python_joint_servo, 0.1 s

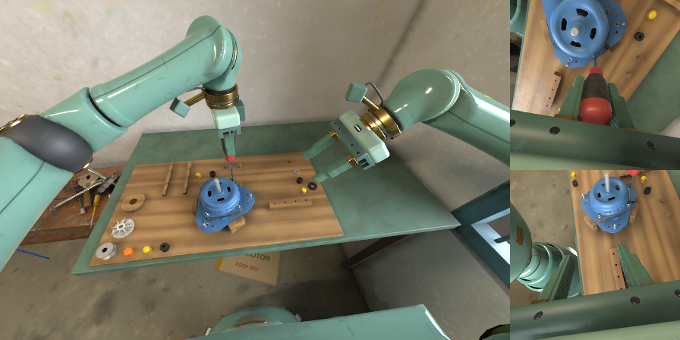R joints 73 67 -55 124 -87 81 -62, 401 -167 247, -1 71 -71, 100 1 -1, 58. L joints 94 11 -71 85 135 -138 -134, 504 22 231, 1 0 -100, 98 21 1, 29. Torso joints 292. Base. Camera 162 -9 524, 65 -7 -75, -11 -99 0
right.servo_j([1.279, 1.176, -0.961, 2.161, -1.526, 1.412, -1.088])
right.gripper.move(0.058)
left.servo_j([1.648, 0.192, -1.234, 1.477, 2.357, -2.403, -2.344])
left.gripper.move(0.029)
torso.move(0.292)
base.move(0.000, 0.000, 0.000)

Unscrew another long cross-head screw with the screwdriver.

right.servo_j([1.280, 1.176, -0.960, 2.160, -1.526, 1.413, -1.088])
left.servo_j([1.727, 0.214, -1.348, 1.473, 2.345, -2.252, -1.945])
left.gripper.move(0.000)
